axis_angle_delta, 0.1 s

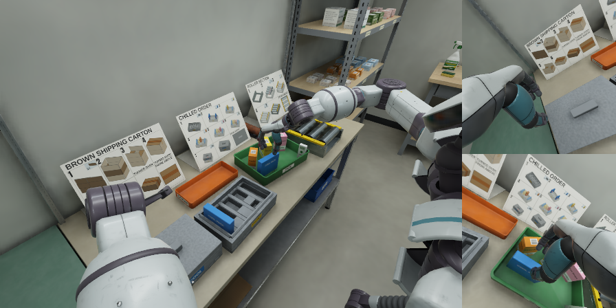R 696 -239 1003, -1 0 -100, 99 -15 -1, 47, tips 21 24 153, 30 92 155, 6 92 155. L 708 498 1125, 0 0 -100, -100 5 0, 48, tips 21 -24 153, 30 -92 155, 6 -92 155. Base. Camera 271 635 1671, 48 -65 -59, -80 -60 1

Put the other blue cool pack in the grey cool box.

right position: 0.3 -1.3 -0.2; rotation: -0.16 0.01 -0.99 3.0; thumb: 0.0 0.1 0.0; index: 0.0 0.0 0.0; middle: 0.0 0.0 0.0
left position: 0.0 0.0 0.0; gripper: 4.8; thumb: 0.0 0.0 0.0; index: 0.0 0.0 0.0; middle: 0.0 0.0 0.0
base: 0.0 0.0 0.0
